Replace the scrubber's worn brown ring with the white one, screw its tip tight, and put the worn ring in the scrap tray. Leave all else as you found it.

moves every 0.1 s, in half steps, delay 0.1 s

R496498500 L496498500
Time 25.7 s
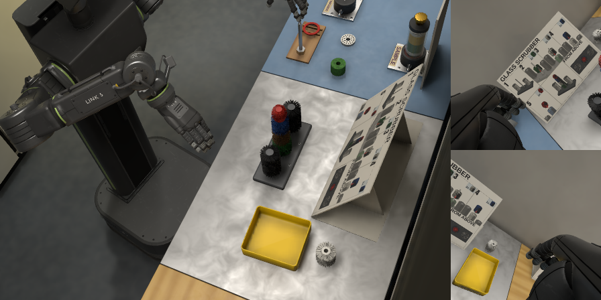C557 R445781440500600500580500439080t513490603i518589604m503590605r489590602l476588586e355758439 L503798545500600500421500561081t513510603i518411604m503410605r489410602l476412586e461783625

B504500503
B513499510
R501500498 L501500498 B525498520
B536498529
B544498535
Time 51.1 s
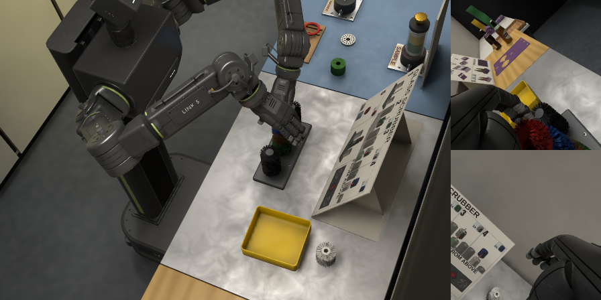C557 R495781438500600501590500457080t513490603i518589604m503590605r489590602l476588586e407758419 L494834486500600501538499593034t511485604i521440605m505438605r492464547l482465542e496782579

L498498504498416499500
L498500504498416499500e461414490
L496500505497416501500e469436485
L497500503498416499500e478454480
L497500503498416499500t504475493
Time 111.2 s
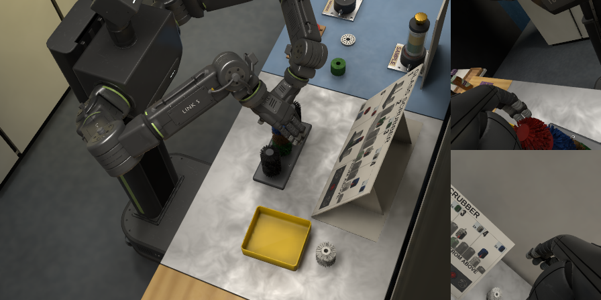C557 R495781438500600500590500457080t513490603i518589604m503590605r489590602l476588586e407758419 L494834486499600500585501553047t513490605i519431606m506431606r492466556l482467550e499789569

Lt500496500i500505500m500506500
Lt500496500i500505500m500506500
Lt500496500i500505500m500501500
Lt500495499i500503499m499504498
Lt501484497i500507498m499509497r500500498l500500498
Lt502476494i499511497m499513496
Lt501481496i499509498m500510497r500500497
Lt501481496i499510499m500511497l501500498
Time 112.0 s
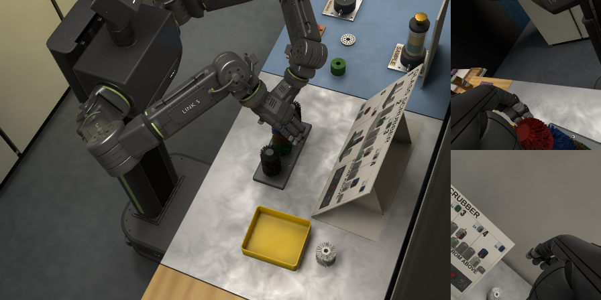C557 R495781438500600500590500457080t513490603i518589604m503590605r489590602l476588586e407758419 L494834487499600500585501553035t513485604i520438605m505438605r492466554l482467549e499789569

Lr500500498
Lr500500498l501500498
Li499509498r500500498l500500498
hold
Lr500500498l500500498
L497498501501494498500
L499498502501484498500
L499498502500466500500r500499498l500499499
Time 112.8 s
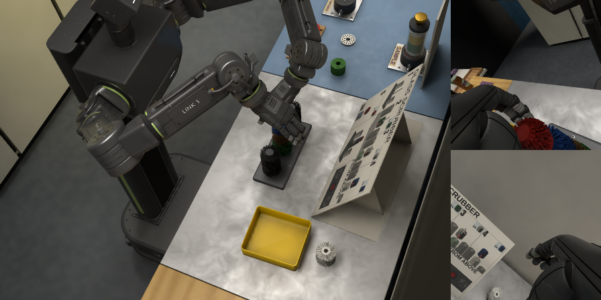C557 R495781438500600500590500457080t513490603i518589604m503590605r489590602l476588586e407758419 L494834486499600500584500554035t513485604i520438605m505438605r492466550l482467545e499789569

L499498502500450500500e493484536
L497498501500432500500t502478495i498511498m500512497
L497498501498416499500t502475493i498512497m500513496r499499499l500499499
L497498503498406499500t502473492i498513497m499514495e477450553
L497500503498400499500
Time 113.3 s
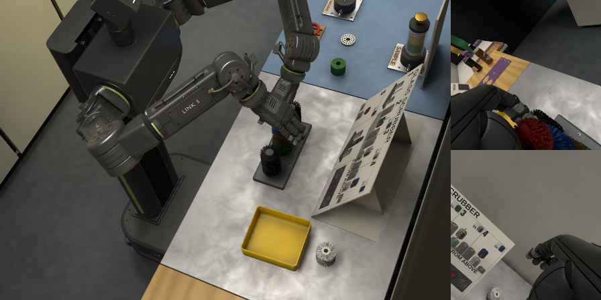C557 R495781438500600500590500457080t513490603i518589604m503590605r489590602l476588586e407758419 L494834486500600501560500580035t513485604i520438605m506438605r492465548l482466543e498785576

L497500501498398499500r500499499e462412528
L497500501498396499500
L497500501498396499500e458410491
L497500503499396502500e467430480
L497498501497396501500
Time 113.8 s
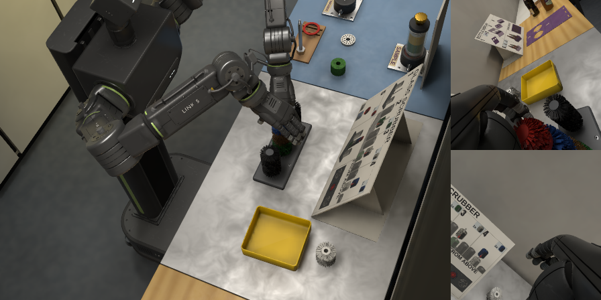C557 R495781438500600500590500457080t513490603i518589604m503590605r489590602l476588586e407758419 L494834487501600500494500600034t512484604i520438605m505438605r491464547l482465543e491769581

L499498502498396499500
L497498501499396497500
L497500501499394497500
L497500501499394497500e477464415
L499498502501394498500
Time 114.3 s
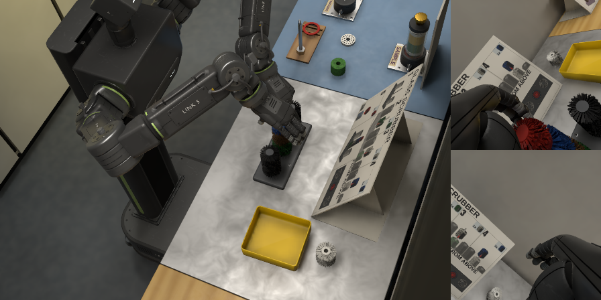C557 R495781438500600500590500457080t513490603i518589604m503590605r489590602l476588586e407758419 L494834487500600500430500572034t512484604i520438605m505437605r492464547l482465543e485758573

L497498501501396498500e466466401
L497500501501396498500e463470398
L497500503501402498500
L497500503501412498500
L497500503500428500500e474494433
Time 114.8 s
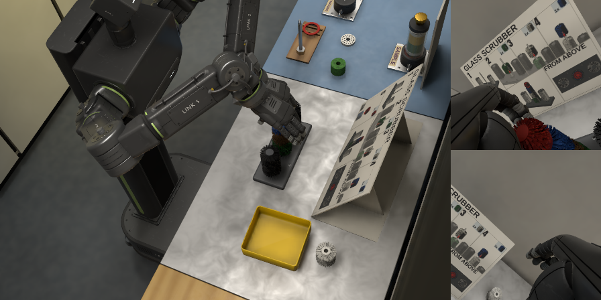C557 R495781438500600500590500457080t513490603i518589604m503590605r489590602l476588586e407758419 L494833487500600499400500509034t512484604i520438605m505438605r492464547l482465543e479752555

L497500503500444500500e468488443
L497498503500464500500
L497496503500480500500
hold
L497496503
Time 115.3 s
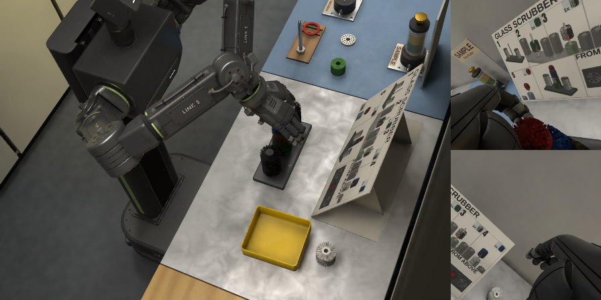C557 R495781438500600500590500457080t513490603i518589604m503590605r489590602l476588586e407758419 L494833487501600500404501471034t512484604i520438605m505437605r492464547l482465543e474750545

hold
hold
Lt503474492i498514496
hold
hold
L497498503
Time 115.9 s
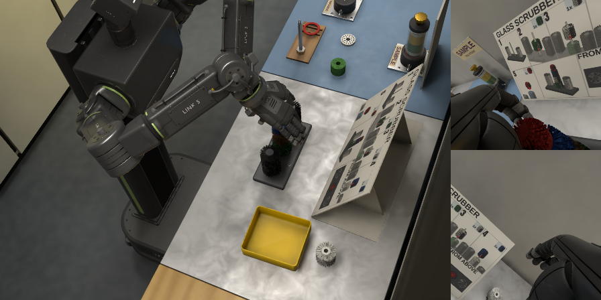C557 R495781438500600500590500457080t513490603i518589604m503590605r489590602l476588586e407758419 L494833487501600500405500470034t512484604i519438605m505437605r491464547l482465543e473750545

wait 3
Lt502479495i499512498m500512497
Lt501492499i500505499m500505499
Lt500501500i500499500m500499500
Lt500501500i500499500
Lt500502500i499498500m500498500
Lt500502500i499498500m500498500
Lt500506500i500495500m500496500r500500501l500500501
Lt500507500i500492500m500493500r500501504l500500502
Li501494500m500495500r500501503l500501503
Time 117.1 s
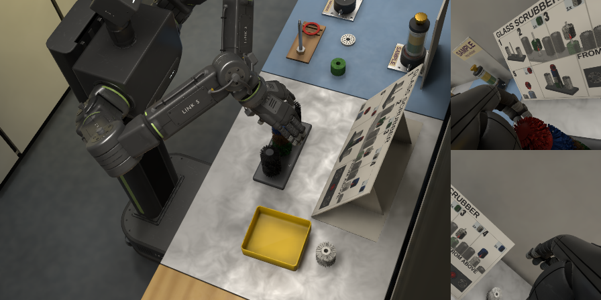C557 R495781438500600500590500457080t513490603i518589604m503590605r489590602l476588586e407758419 L494833487501600500404500471042t513488605i519433605m505433606r492464547l482465543e473750545

Li501498500r500502505l501502505
Lt500501500m501500500r500500503l500501503
L499500502r500500503l500500503
Lt500499500r500500502l500500501
L497500501500512500500l500500501
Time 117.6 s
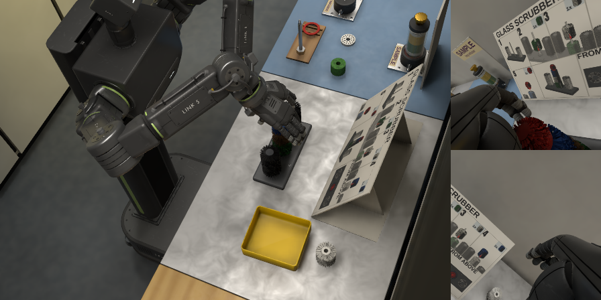C557 R495781438500600500590500457080t513490603i518589604m503590605r489590602l476588586e407758419 L494833487501600500404500471053t513493604i520428605m505429606r492465553l482467548e473750545

L497500503500526500500r500500501l500500501
L498498504500548500500r500500501
L498498504500568500500
L498498504500590500500l501500501e542522585
L498498504500608500500
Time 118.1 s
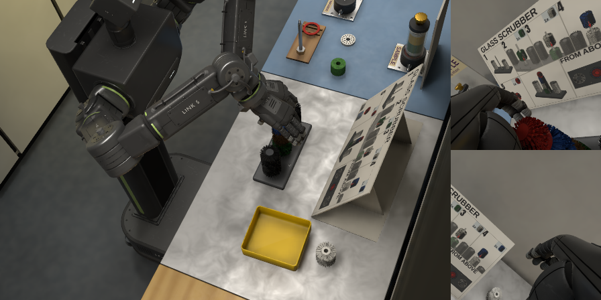C557 R495781438500600501590500457080t513490603i518589604m503590605r489590602l476588586e407758419 L494833487500600500400500497052t513492604i520428605m506429606r492466555l482467549e475750549

L498500504500622500500
L498500504500628500500e542544616
L498500504498630499500
L498498504498630499500
L498498504497630501500
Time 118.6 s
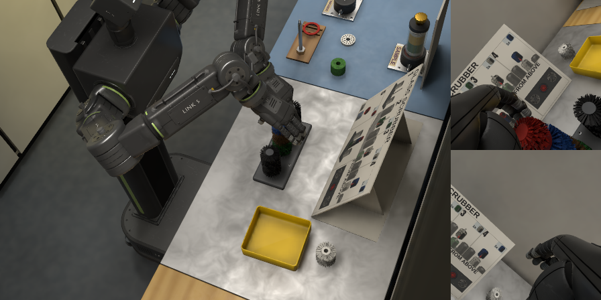C557 R495781438500600500590500457080t513490603i518589604m503590605r489590602l476588586e407758419 L494834487500600501431499573052t513492604i520428605m506429606r492466555l482467550e484757570

L499498502497630501500
L502498501497630501500
L503496499496630500500
L501498498497630503500e549612488
L498498499497630503500
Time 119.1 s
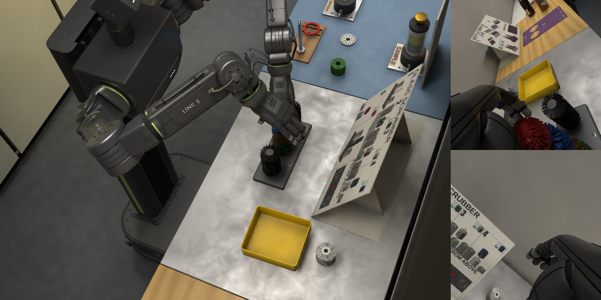C557 R495781439500600500590500457080t513490603i518589604m503590605r489590602l476588586e407758419 L494834487502600502513498599052t513492605i520428605m506429606r492466555l482467550e493774582

L496498500498620506500
L494498500498606506500e521544435
L496498500498584504500
L496498500499564502500
L496498500499540502500
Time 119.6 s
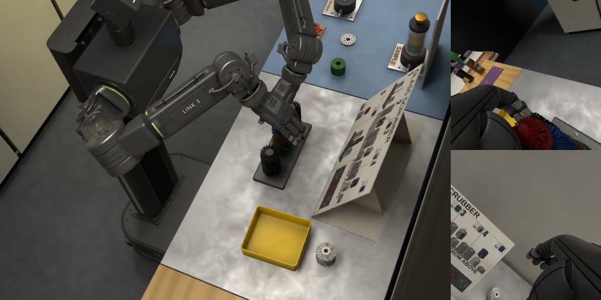C557 R495781438500600500590500457080t513490603i518589604m503590605r489590602l476588586e407758419 L494834487500600500577500564052t513492605i520428605m506429606r492466555l482467550e499787573

hold
hold
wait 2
Lt500498500i500502500m500503500
Lt500495500i500505500m500505500
Lm500505500
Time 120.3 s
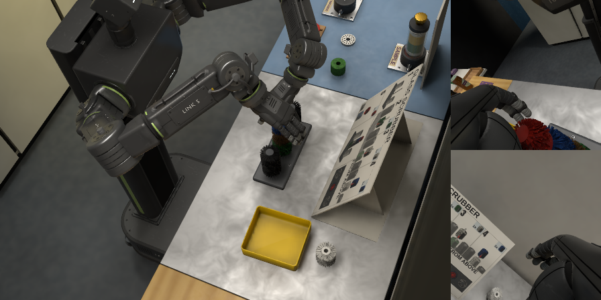C557 R495781438500600500590500457080t513490603i518589604m503590605r489590602l476588586e407758419 L494833487500600500584500554050t513492605i520429605m506430606r492466555l482467550e499789569

Lt500495500i500505500m500506500
Lt500496500i500505500m500506500
Lt500496500i500505500m500506500
Lt500501500i500505500m500501500
Li500506500m500501499
Lt500491499i499504499m500506498l500500499
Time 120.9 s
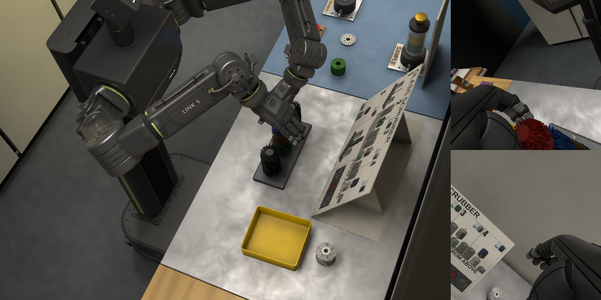C557 R495781438500600500590500457080t513490603i518589604m503590605r489590602l476588586e407758419 L494833486500600500584500554039t513488605i520438606m506437606r492466555l482467550e499789569

Lt501480496i499508498m499511496r500500498l500500498
Lt501479496i499509498
Li499510498m500511497r500500498l501500498
Lm500511497r500500498l501500498
Lr500500498
Lr500500498l500500498
hold
Lr500500498l500500498
L499498502500496500500
L499498502500486500500
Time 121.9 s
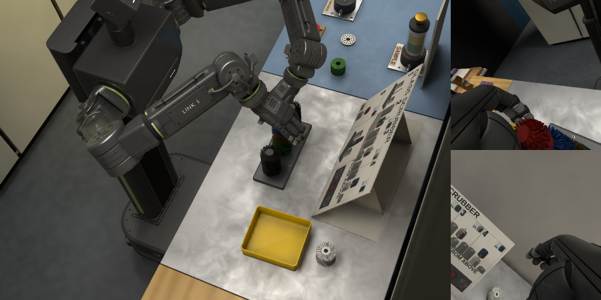C557 R495781438500600500590500457080t513490603i518589604m503590605r489590602l476588586e407758419 L494833486500600500584500554035t512486604i520439605m505439605r492466551l482467546e499789569

L499498502500472500500r500499498l500499498e496488520
L498500504500454500500t502479496i499511498
L499500502500436500500t503477494i498512497m500512496
L499500502500418500500t503474493i498513497m500514496r499499499l500499499
L499500502500406500500t503473492i498514496m500515495e478452552
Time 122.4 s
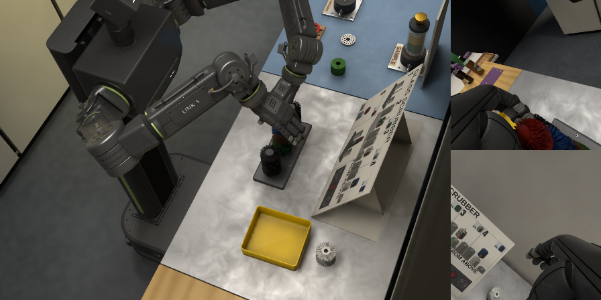C557 R495781438500600501590500457080t513490603i518589604m503590605r489590602l476588586e407758419 L494833487500600500571500570035t512486604i520439605m505438605r492465548l482466543e498786574

L498498504498400499500
L498498504498398499500m499515495r500499499
L497498503498396499500e455400509
L497498503498396499500e456404492
L497498503498396499500e464422483
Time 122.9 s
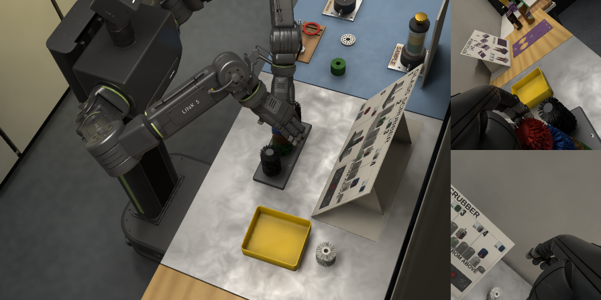C557 R495781438500600501590500457080t513490603i518589604m503590605r489590602l476588586e407758419 L494833487500600501512499599034t512485604i520439605m505438605r491464547l482465543e493774582

L497498503498396499500
L498498504498396499500
L498498504498394499500
L498498504498394499500
L497498503499394497500e476462418
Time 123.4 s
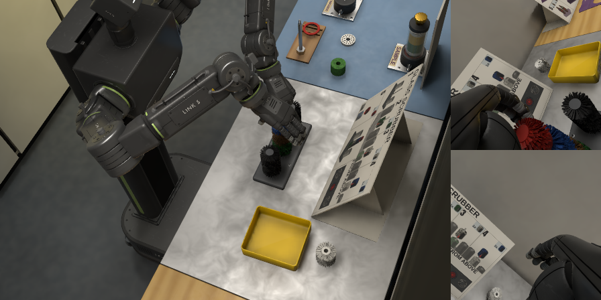C557 R495781438500600501590500457080t513490603i518589604m503590605r489590602l476588586e407758419 L494833487500600501444499583034t512485604i520438605m505438605r491464547l482465542e486760576

L497498503499394497500
L497498501499394497500e470468401
L497500503501394498500e463468398
L497500503501400498500
L497500503501410498500
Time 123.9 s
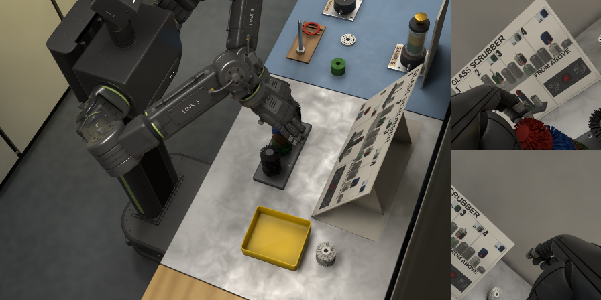C557 R495781438500600500590500457080t513490603i518589604m503590605r489590602l476588586e407758419 L494833487500600499403500525034t512485604i520438605m505438605r491464547l482465542e481753559

L495500502501426498500e477496432
L495500502500442500500e478496443
L497498503500458500500e475490457
L497496503
L495494502e479488483
